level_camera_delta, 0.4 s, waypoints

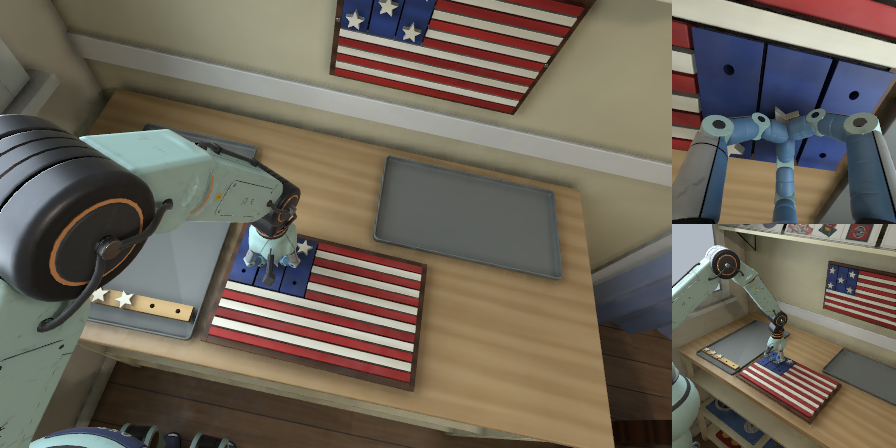R -50 774 318, 0 100 0, -86 0 50, 0, tips 0 -4 128, 10 6 128, -8 6 129. Base. Camera 1647, 9 88 46, 99 -10 0

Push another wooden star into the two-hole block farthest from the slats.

R500493499500500500499t500500504i500500504m501498504 B500500500
